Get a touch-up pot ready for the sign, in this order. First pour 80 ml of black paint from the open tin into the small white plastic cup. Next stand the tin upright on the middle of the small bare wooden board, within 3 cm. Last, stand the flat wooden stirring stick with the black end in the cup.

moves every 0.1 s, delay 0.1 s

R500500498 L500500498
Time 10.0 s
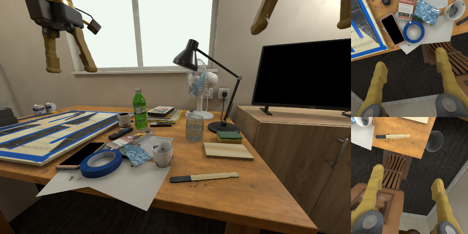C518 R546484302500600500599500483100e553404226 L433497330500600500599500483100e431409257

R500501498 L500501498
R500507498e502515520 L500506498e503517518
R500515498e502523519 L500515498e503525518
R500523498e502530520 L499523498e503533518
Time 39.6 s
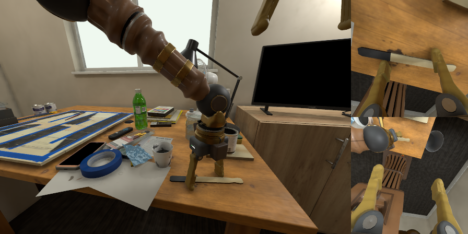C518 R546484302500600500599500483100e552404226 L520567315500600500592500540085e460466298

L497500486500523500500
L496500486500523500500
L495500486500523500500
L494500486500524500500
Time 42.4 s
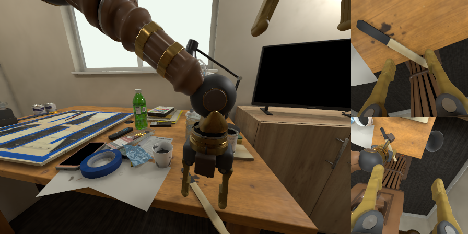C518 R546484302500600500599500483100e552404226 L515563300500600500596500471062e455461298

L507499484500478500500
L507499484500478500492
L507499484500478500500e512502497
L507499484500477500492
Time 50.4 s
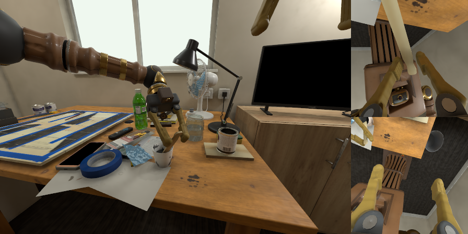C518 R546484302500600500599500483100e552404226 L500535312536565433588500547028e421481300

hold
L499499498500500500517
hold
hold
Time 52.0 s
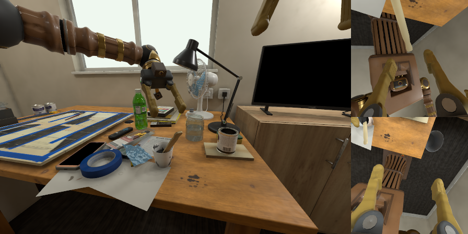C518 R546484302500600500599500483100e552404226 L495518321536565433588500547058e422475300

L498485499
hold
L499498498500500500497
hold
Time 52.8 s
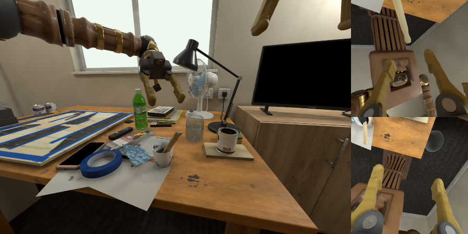C518 R546484302500600500599500483100e552404226 L495513321536565433588500547060e422472300

hold
hold
hold
hold
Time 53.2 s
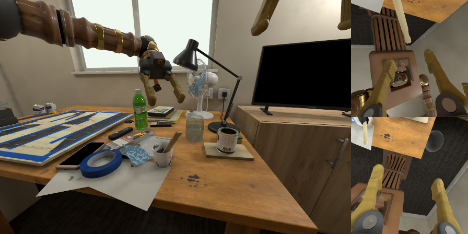C518 R546484302500600500599500483100e552404226 L495513321536565433588500547060e422472300

hold
hold
hold
hold
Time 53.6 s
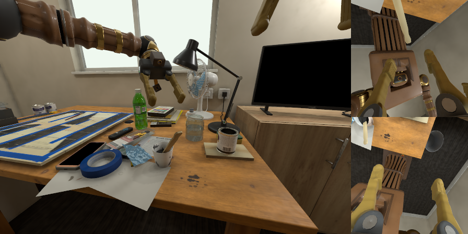C518 R546484302500600500599500483100e552404226 L495513321536565433588500547060e422472300

hold
hold
hold
hold
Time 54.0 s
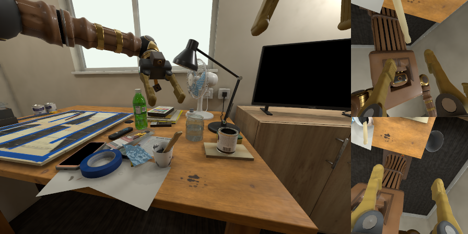C518 R546484302500600500599500483100e552404226 L495513321536565433588500547060e422472300

done
